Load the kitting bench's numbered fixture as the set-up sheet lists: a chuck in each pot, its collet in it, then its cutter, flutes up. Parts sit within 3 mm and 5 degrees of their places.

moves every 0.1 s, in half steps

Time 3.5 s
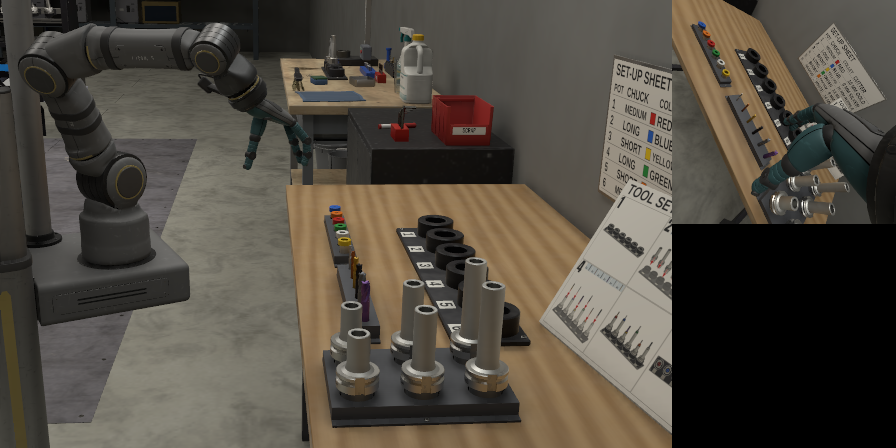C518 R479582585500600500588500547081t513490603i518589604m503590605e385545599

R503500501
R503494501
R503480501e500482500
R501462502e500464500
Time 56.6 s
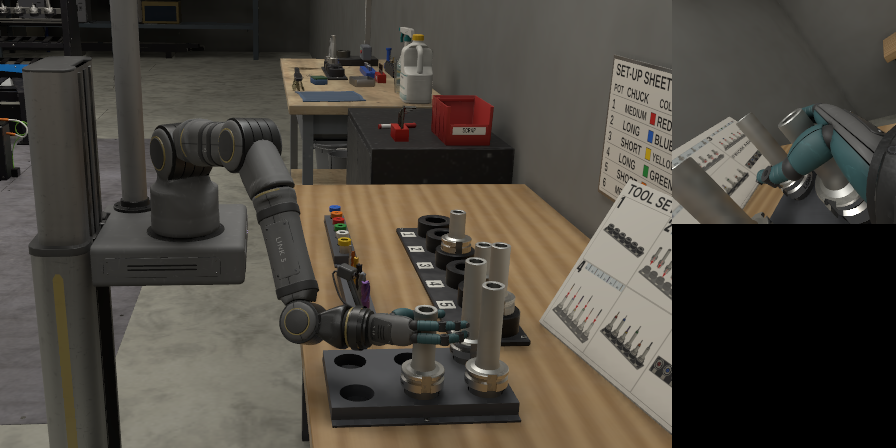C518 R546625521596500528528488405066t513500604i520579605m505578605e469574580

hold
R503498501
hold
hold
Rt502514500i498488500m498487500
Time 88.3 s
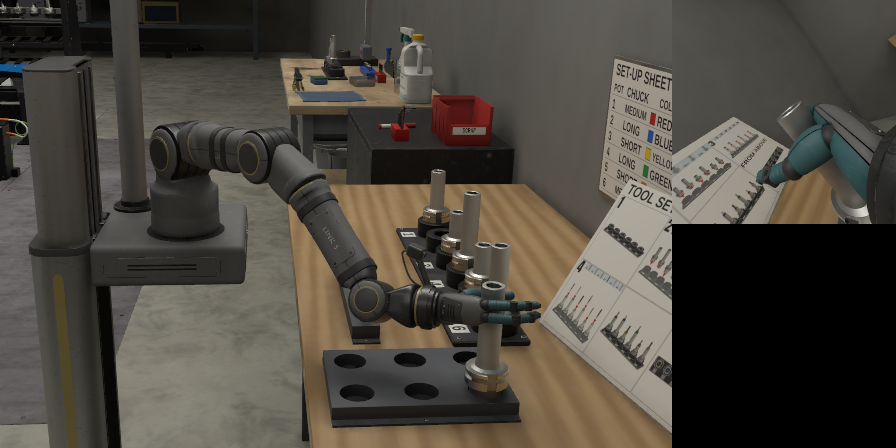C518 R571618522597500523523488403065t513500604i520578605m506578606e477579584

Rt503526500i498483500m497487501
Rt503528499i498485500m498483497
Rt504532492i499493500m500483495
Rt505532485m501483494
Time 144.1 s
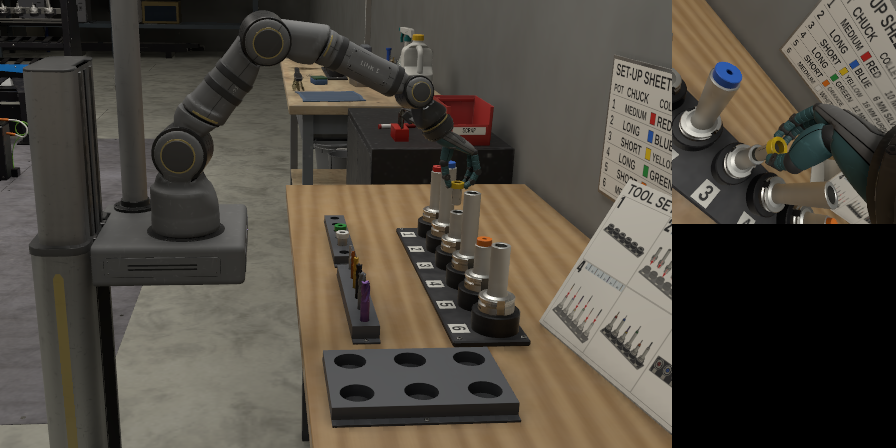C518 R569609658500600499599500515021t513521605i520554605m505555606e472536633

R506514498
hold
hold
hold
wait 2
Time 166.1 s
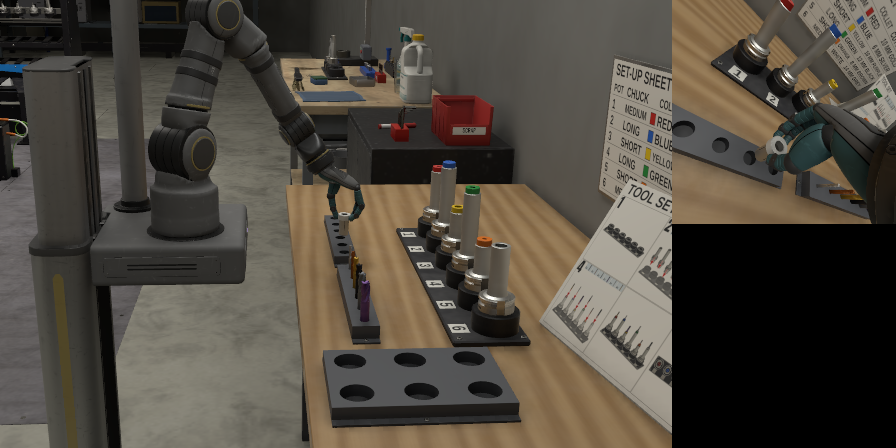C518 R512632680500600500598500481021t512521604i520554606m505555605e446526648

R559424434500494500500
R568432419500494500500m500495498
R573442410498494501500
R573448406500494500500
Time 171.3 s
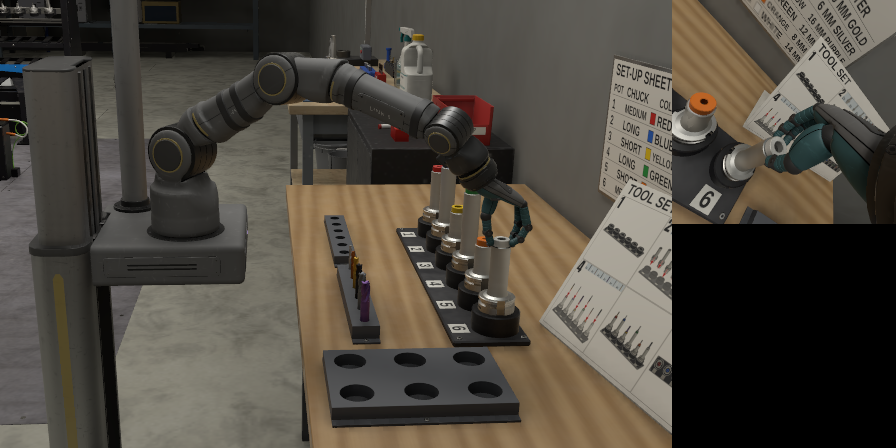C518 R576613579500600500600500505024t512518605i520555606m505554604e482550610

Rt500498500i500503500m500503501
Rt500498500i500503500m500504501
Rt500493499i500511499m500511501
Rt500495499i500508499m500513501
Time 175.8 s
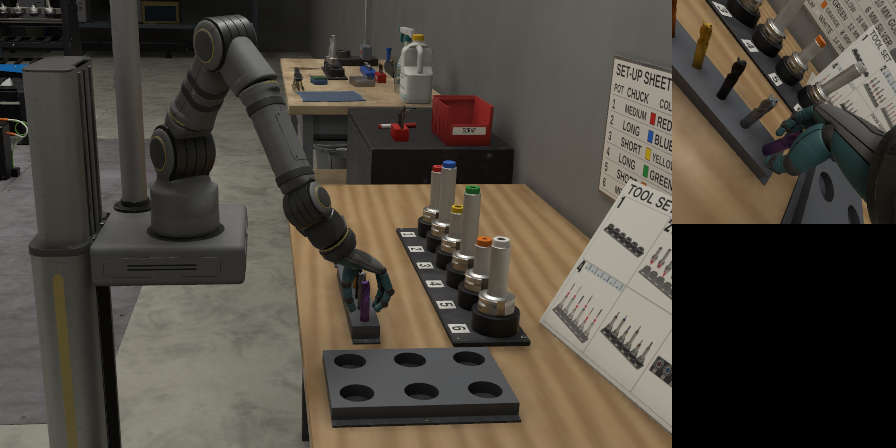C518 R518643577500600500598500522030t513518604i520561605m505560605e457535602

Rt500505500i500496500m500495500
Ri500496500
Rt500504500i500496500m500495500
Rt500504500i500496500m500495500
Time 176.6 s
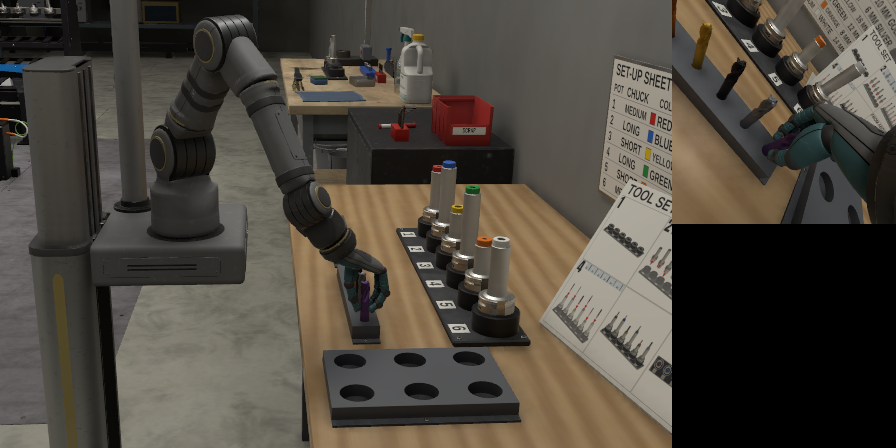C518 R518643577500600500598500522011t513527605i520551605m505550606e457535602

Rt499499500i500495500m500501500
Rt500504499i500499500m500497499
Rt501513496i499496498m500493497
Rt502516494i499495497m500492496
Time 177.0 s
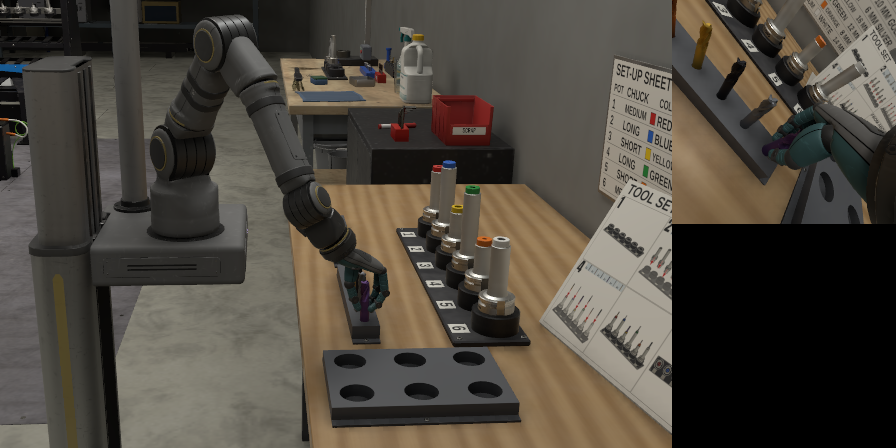C518 R518643577500600500598500522009t513528604i520550605m506549605e457535602

Rt501514495m499493497
Rt501514496i499493498m499492497
hold
Rt501513496
hold
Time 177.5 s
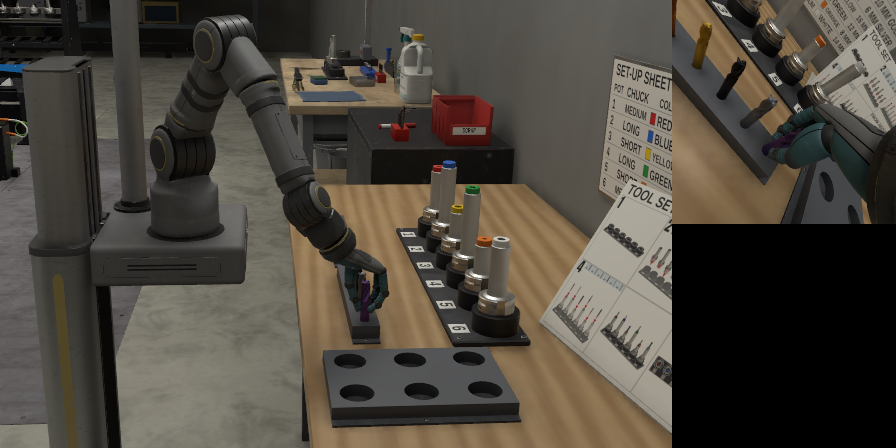C518 R518643577500600500598500522008t513529604i521550605m505548605e457535602

hold
hold
hold
R501500502
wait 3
R501484502
R503466501
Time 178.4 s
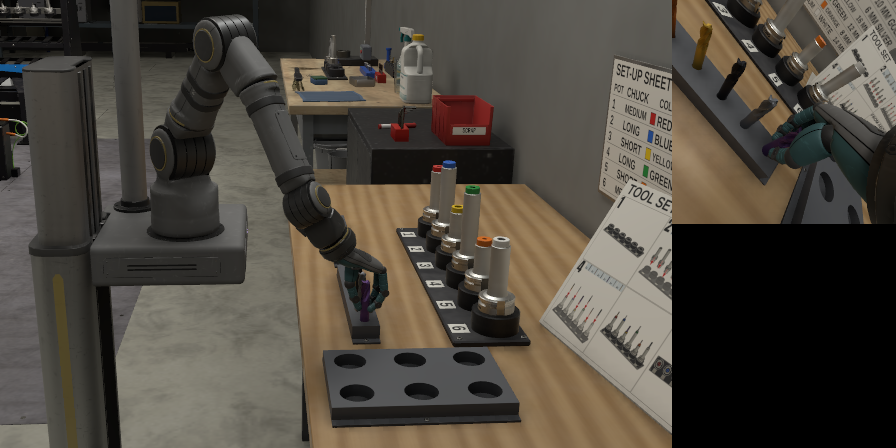C518 R518642577500600500598500522008t513529604i521550605m505548606e457535602

R502446499t501514495i498492497
R501434502t501515494i497491496m500492496
R505418507t502517493i497490496m500491495
R511404515502502499500t502519492i498489496m500490495
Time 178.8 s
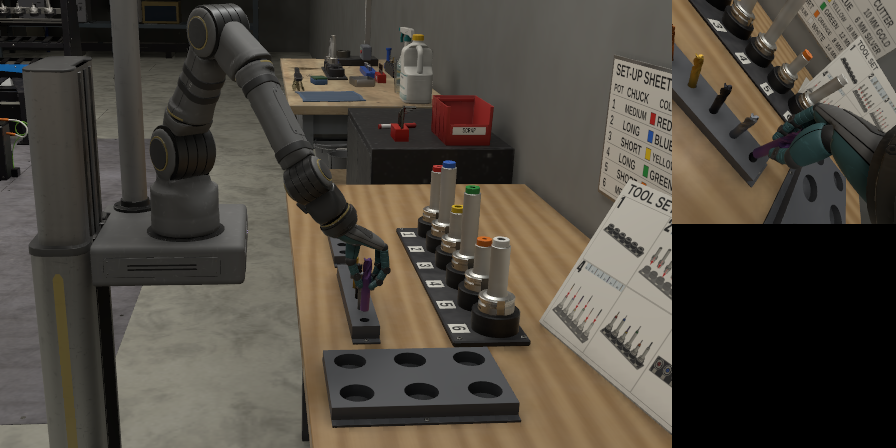C518 R519630577500600500598500522007t513529604i520550605m505548605e453530609

R519394529i498489496
R529394547
R540402563
R550414577
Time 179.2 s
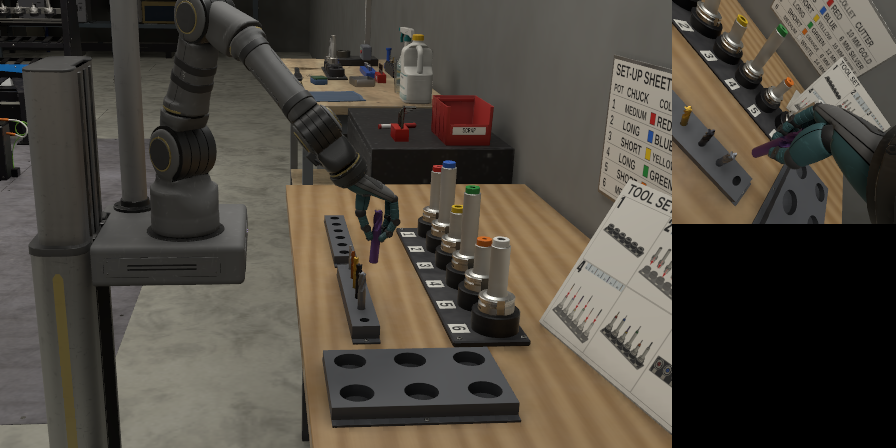C518 R523610585500600500598500521007t514529604i520550605m506548606e446525620

R557430587499502498500
R562446593
R565460601
R568470604502500499500
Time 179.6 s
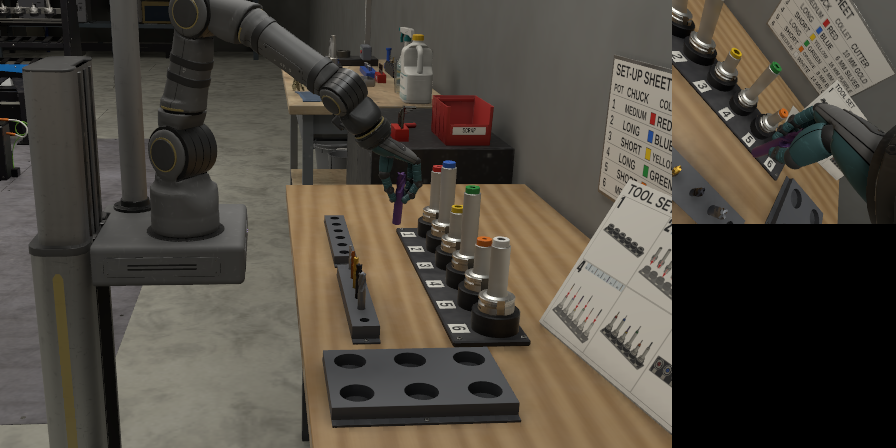C518 R535600603501600500598499520007t514529604i520550605m506548606e444524626

R569480605
R569488605502502499500
R567498606
R567502606501502497500
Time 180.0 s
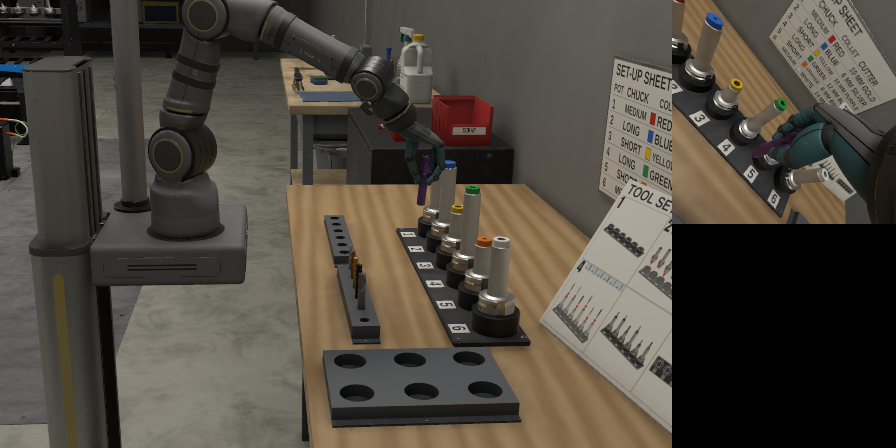C518 R548597623501600500598499520007t514529604i520550605m506548606e449525627

R567508606
R567512606
R568516604
R564518599
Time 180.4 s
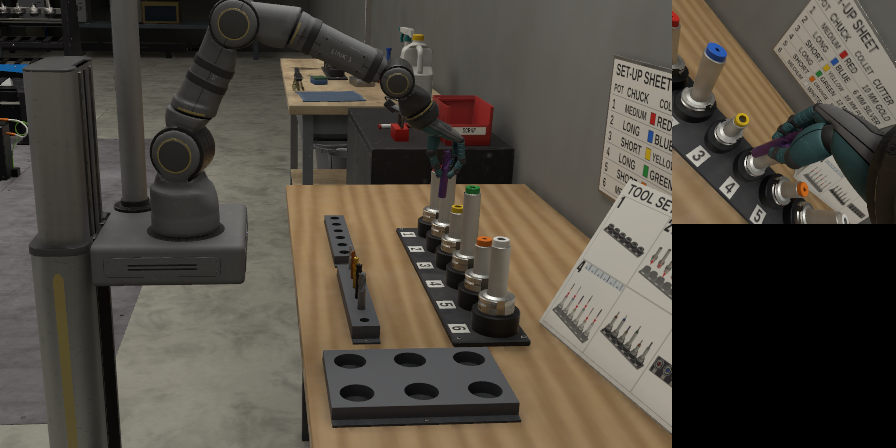C518 R560599644501600500598498519007t514529604i520550605m506548606e460528630

R553520584501502497500
R540520563
R525520537
R513518516
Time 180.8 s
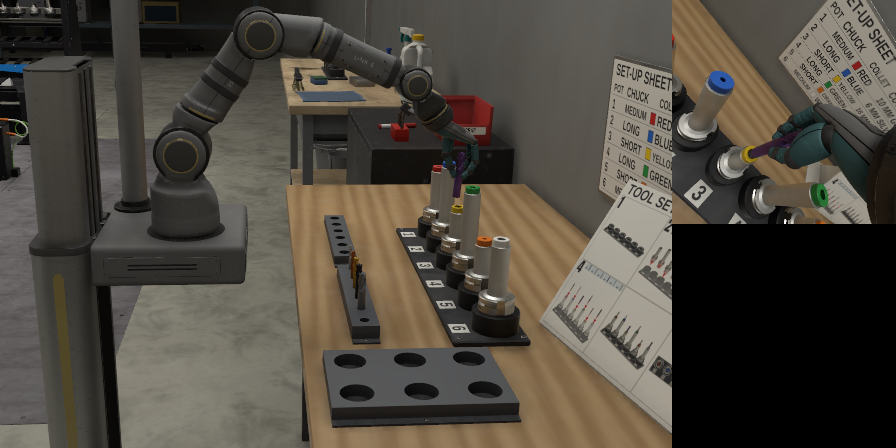C518 R569603657502600501598498518007t514529604i520550605m506548606e469533636

R503512503
hold
R499500498
hold
Rt501518493
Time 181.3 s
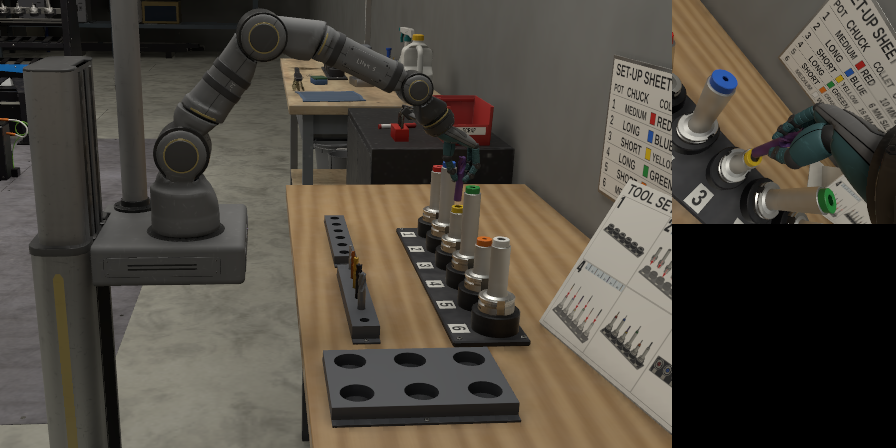C518 R569605658503600501598497518007t514529604i520550605m506548606e470534636

hold
hold
R498496496
hold
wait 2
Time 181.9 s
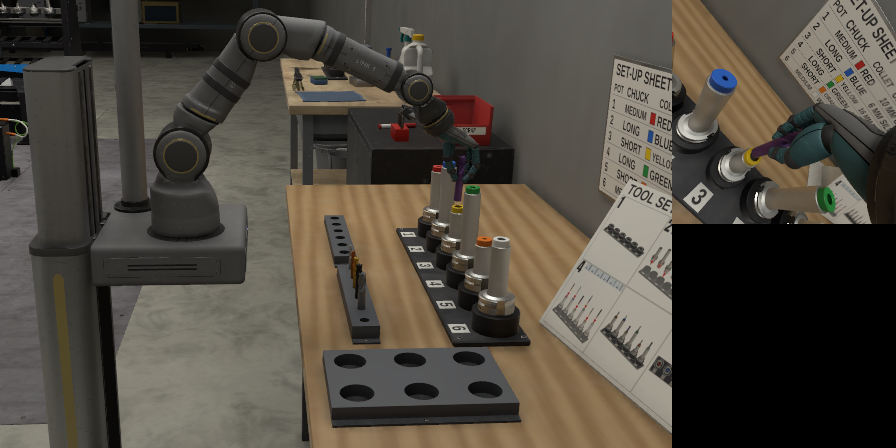C518 R569605658503600501598497518007t514529604i520550605m506548606e470534636

R502504495
R504510490
R504514490
R502512495
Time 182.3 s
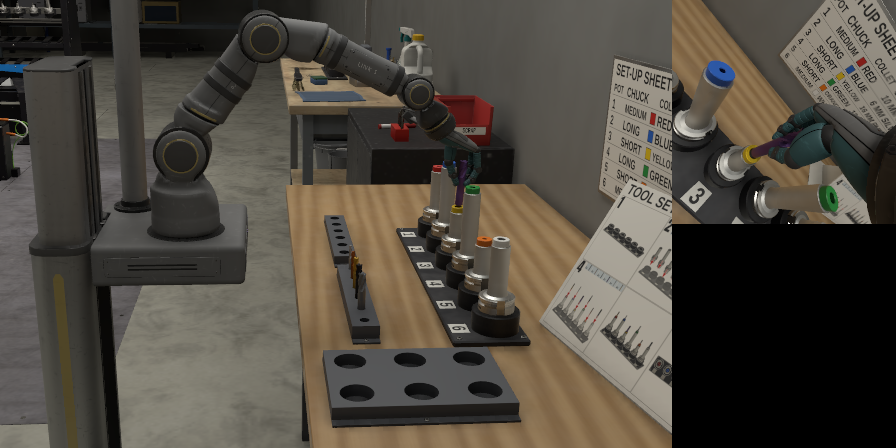C518 R570607656502600501598497518007t514529604i520550605m506548606e471535635

R499510498
R500508500
hold
hold
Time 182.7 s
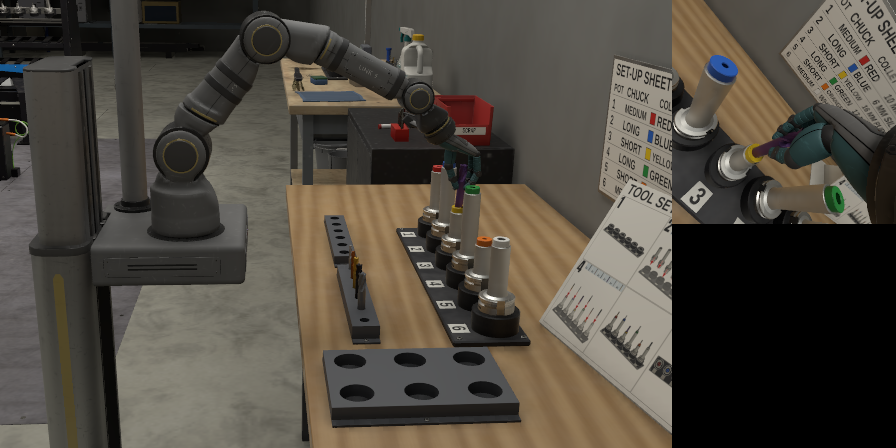C518 R570609656503600501598497518007t514529604i520550605m506548606e471535636

R499498498
hold
hold
R498506501
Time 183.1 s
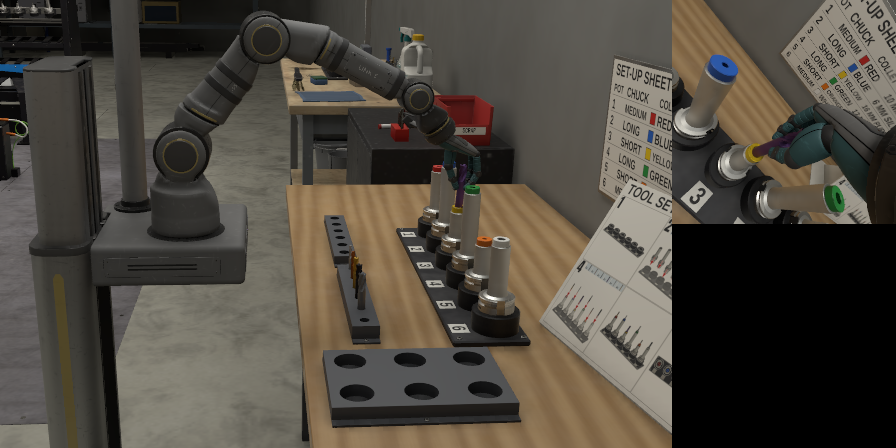C518 R570609656503600501598497518007t514529604i520550605m506548606e471535636

R497516503
R497526503
R499528503
R498528501
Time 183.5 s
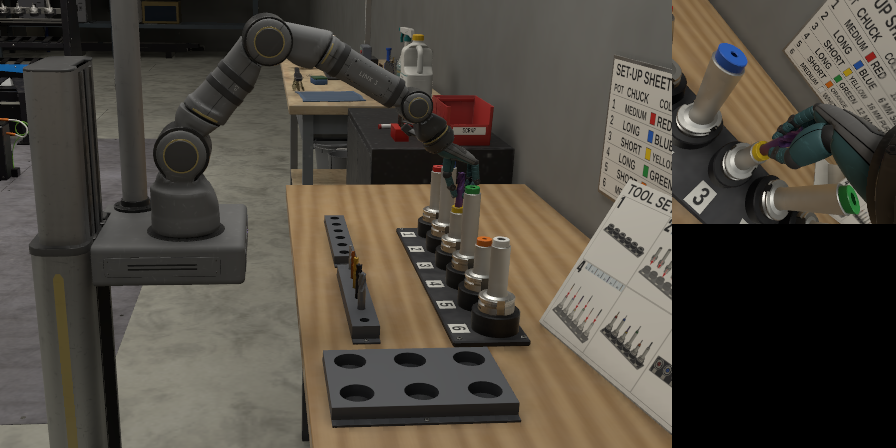C518 R570614657503600501598497518007t514529604i520550605m506548606e472536636

R498524501
R500516500
Rt500518493m498490494
hold
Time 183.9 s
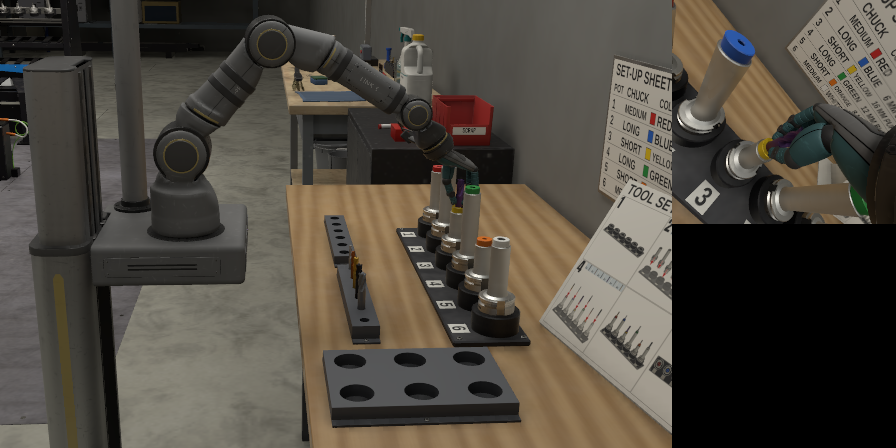C518 R570617657503600501598497518007t514529604i520550605m505548605e474537636

R499498498
hold
hold
hold
Rt500509497i499494498m500495498
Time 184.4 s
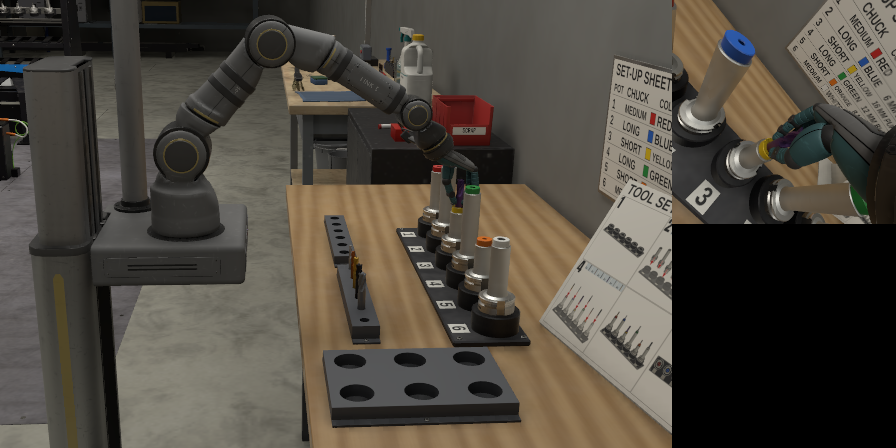C518 R570617657503600501598497518007t514529604i520550605m504547605e474537636

Rt501500500i500499500m500499500
Rt500499500i500501500m500501500
Rt500499500i500502500m500502500
R499500498t500499500i500502500m500503500
Rt500498500i500503500m500503500
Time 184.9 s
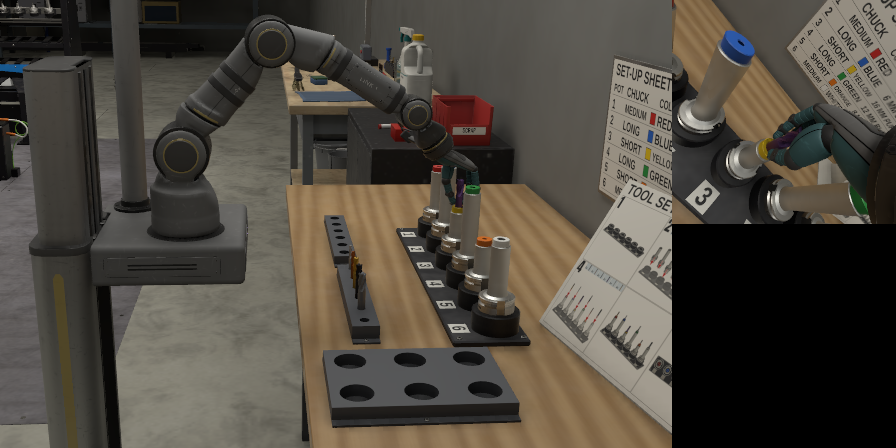C518 R569617657503600501598497518012t514527604i521553606m504550605e474537636

Rt499492500i499508500m500510500
Ri499507500m501509500
Ri500504500
hold
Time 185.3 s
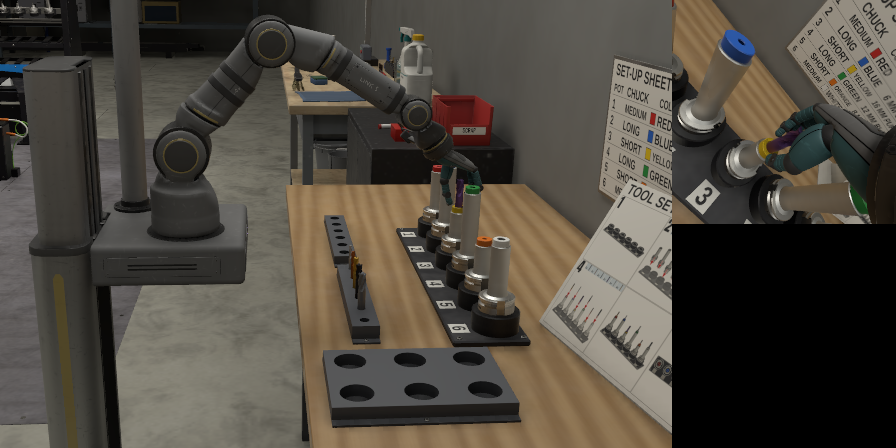C518 R569617657503600501598497518027t513519604i520560606m505559605e474537636

hold
hold
R500490500
R500472500
R500450500
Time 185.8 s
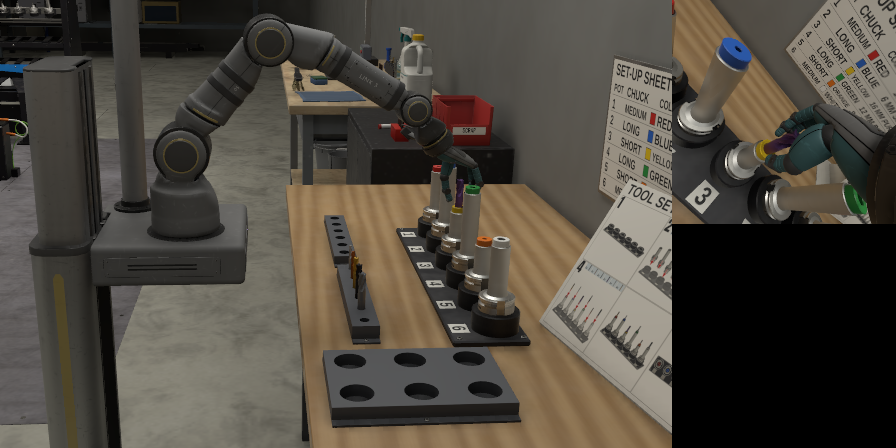C518 R569614657503600501598497518028t513519604i520560606m505559605e473536636

R501432497
R498434496
R496448495
R486468487
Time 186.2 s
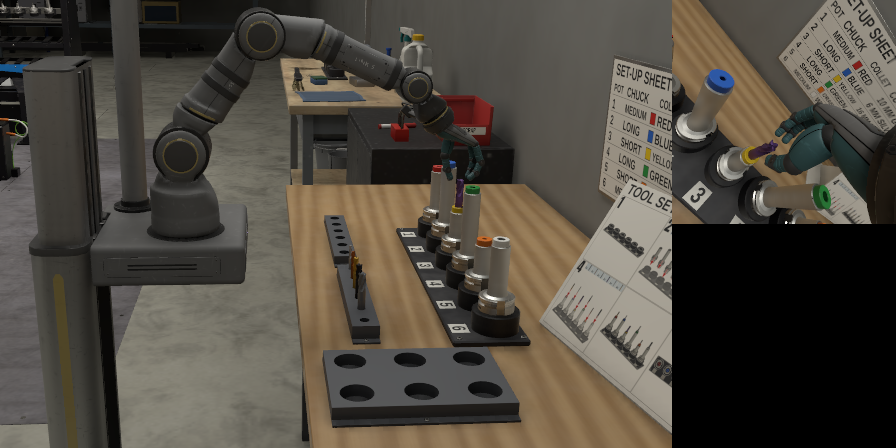C518 R569603657503600501598497518028t513519604i520560606m505559605e469534636

R469480472
R447494451
R427504431499498503500
R417512418
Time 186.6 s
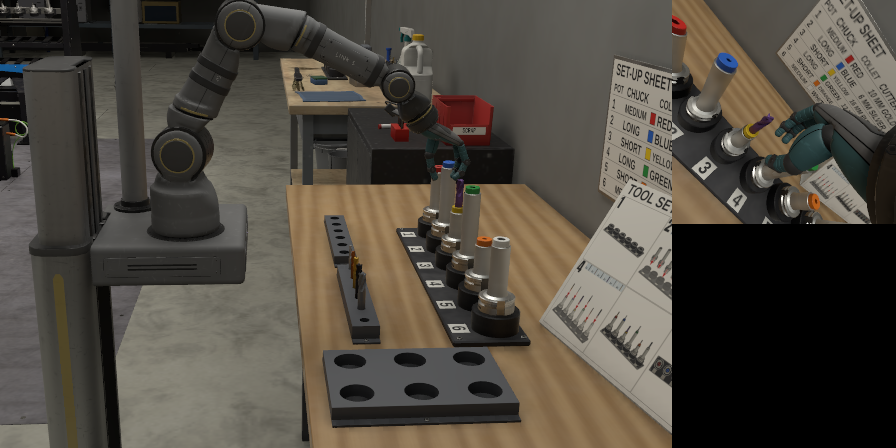C518 R558602647502600501598497519028t513519604i520560606m505559605e461529632

R414520411
R417526407
R421530406
R424532404501498502500
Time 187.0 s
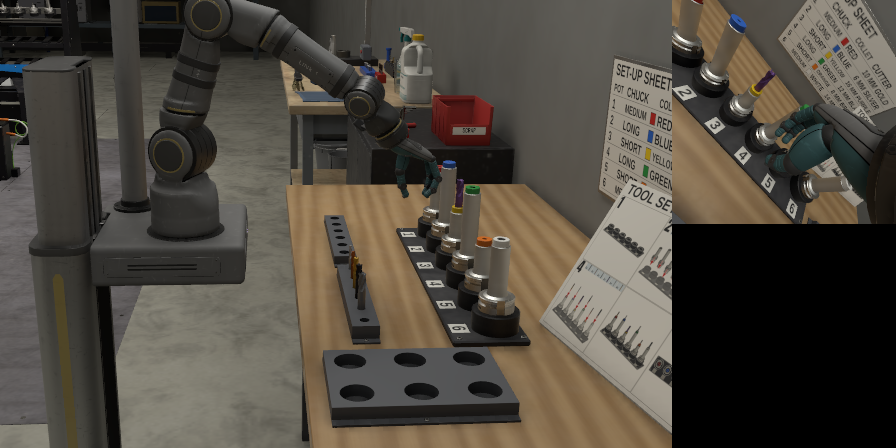C518 R542607629502600501598498519028t513519604i520560606m505559605e448524628

R426534403
R429536400499498503500
R431538399
R435542399499498503500
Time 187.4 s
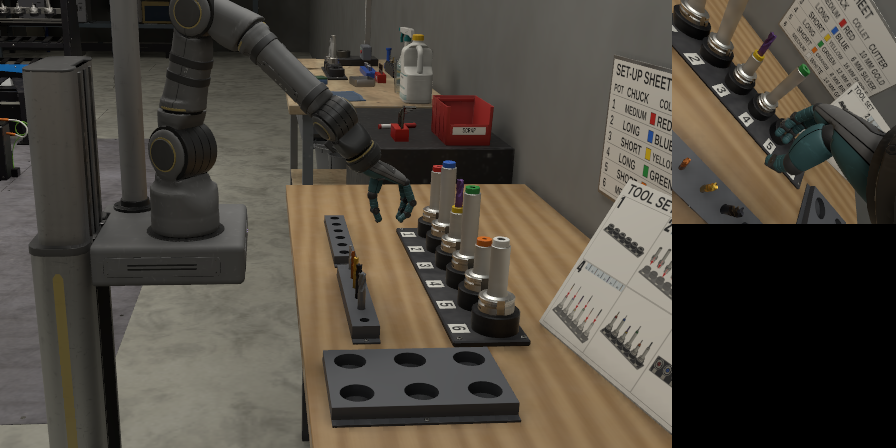C518 R528614610502600501598498520028t513519604i520560606m505559605e443523627

R439544398
R446546404499498503500
R454546413
R468544435
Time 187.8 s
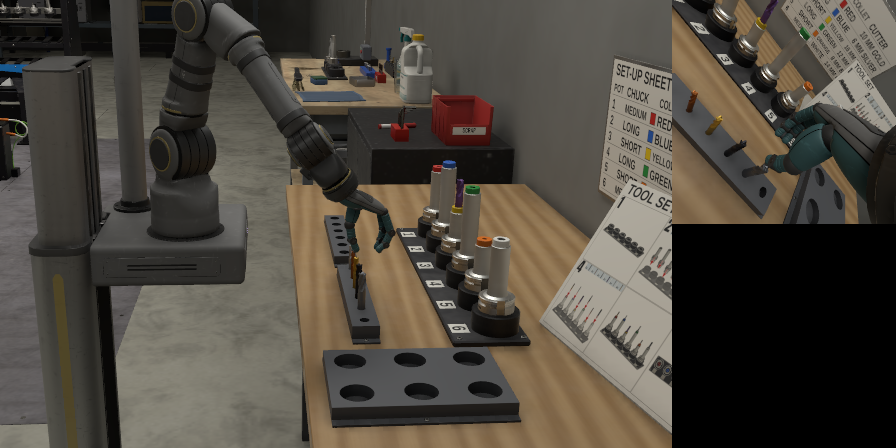C518 R518623593501600501598499521028t513519604i520560606m505559605e446525621

R483540460
R493530483
R499516494
hold
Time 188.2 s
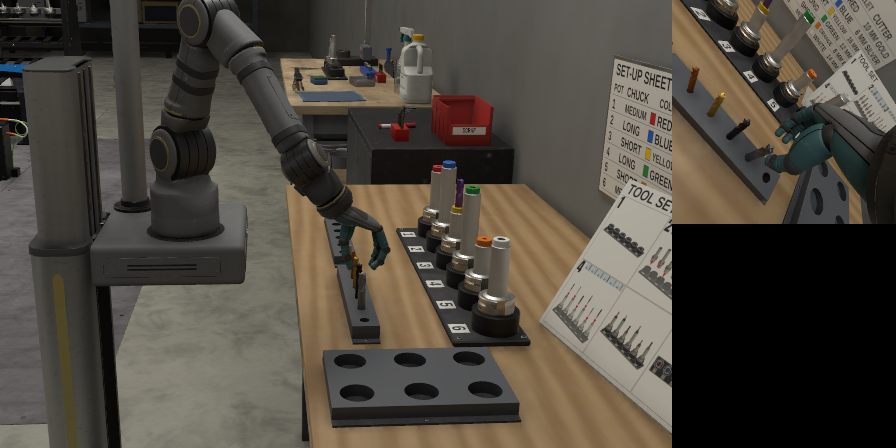C518 R517628589501600500598499521028t513519604i520560606m505559605e449526616

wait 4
R501500502
hold
hold
hold
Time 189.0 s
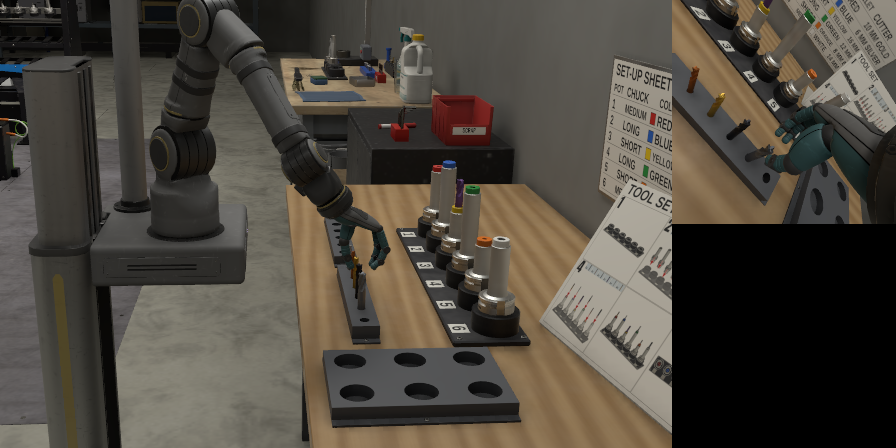C518 R517628589500600500598499521028t513519604i520560606m505559605e449526616

R503516501
R503536501
R502552499501498502500
R500556500
